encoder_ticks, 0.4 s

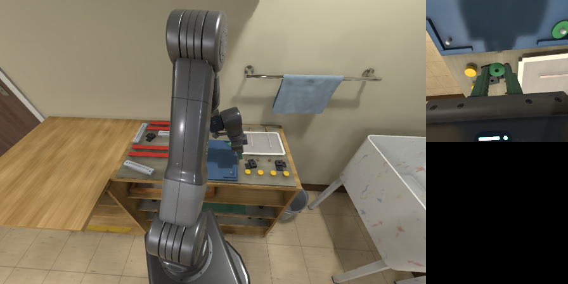R joints 36 40 106 -28 33 103, 348 -346 856, -10 -24 -97, 91 -42 1, 25. Torso joints 443. Base. Camera -94 -31 1486, 65 -26 -72, -37 -93 0
2452,2507,3257,1734,2426,3216,25,443,0,0,2048

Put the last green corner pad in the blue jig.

2412,2458,3410,1652,2348,3353,0,443,0,0,2048
